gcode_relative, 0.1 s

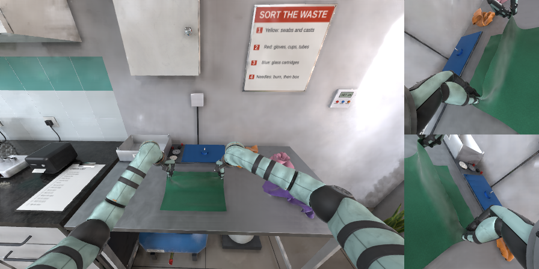R 586 -76 87, -14 -5 -99, 93 34 -15, 0, tips 13 30 106, 16 41 105, 4 41 106. L 585 174 89, -13 6 -99, -89 43 15, 0, tips 10 -36 105, 17 -39 104, 3 -43 106. Base. Head 2 27. Camera 111 3 595, 87 2 -50, 3 -100 0

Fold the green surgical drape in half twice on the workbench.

T1 G91 G1 X0.2 Y0.0 Z0.6
